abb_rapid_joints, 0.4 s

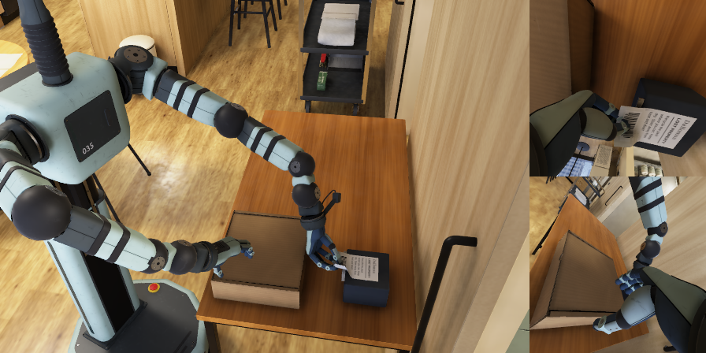R joints 106 22 32 96 -15 -8 -83, 501 -14 954, 6 24 -97, 28 93 25, 66, tips 12 0 105, 18 79 105, 3 79 105, -10 79 102. L joints 67 13 116 28 50 13 82, 705 159 879, 88 -22 -43, 46 14 88, 0, tips 12 -32 104, 18 -41 105, 3 -43 105, -11 -39 102. Torso joints 829. Base. Camera 977 -616 1869, -40 65 -65, 87 50 -4
T_ROB_R: MoveAbsJ [105.8,22.0,32.2,96.0,-14.7,-8.1,-83.4], vmax, fine, tool0;
T_ROB_R: g_MoveTo 66.5;
T_ROB_R: Set_thumb [12.2,-0.1,104.7];
T_ROB_R: Set_index [17.6,79.0,105.1];
T_ROB_R: Set_middle [2.9,78.9,105.0];
T_ROB_R: Set_ring [-10.5,79.1,102.0];
T_ROB_L: MoveAbsJ [66.6,12.9,116.2,27.8,49.8,12.8,81.9], vmax, fine, tool0;
T_ROB_L: g_MoveTo 0.0;
T_ROB_L: Set_thumb [12.4,-32.4,104.3];
T_ROB_L: Set_index [18.2,-40.9,105.1];
T_ROB_L: Set_middle [3.0,-43.4,105.0];
T_ROB_L: Set_ring [-10.5,-38.7,102.5];
Set_torso [829.2];
Set_base [0.0,0.0,0.0];

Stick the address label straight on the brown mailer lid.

T_ROB_R: MoveAbsJ [105.9,22.0,32.1,96.1,-14.7,-8.0,-83.4], vmax, fine, tool0;
T_ROB_R: g_MoveTo 66.0;
T_ROB_R: Set_thumb [12.5,0.5,104.7];
T_ROB_R: Set_index [17.6,78.0,104.9];
T_ROB_R: Set_middle [2.9,79.0,105.0];
T_ROB_R: Set_ring [-10.4,78.9,102.3];
T_ROB_L: MoveAbsJ [66.7,14.4,116.5,31.4,50.7,14.5,83.4], vmax, fine, tool0;
T_ROB_L: Set_thumb [13.5,-42.8,100.9];
T_ROB_L: Set_index [16.9,-36.3,103.2];
T_ROB_L: Set_middle [3.3,-41.6,103.8];
T_ROB_L: Set_ring [-10.4,-39.1,102.4];
Set_base [0.1,0.2,0.0];
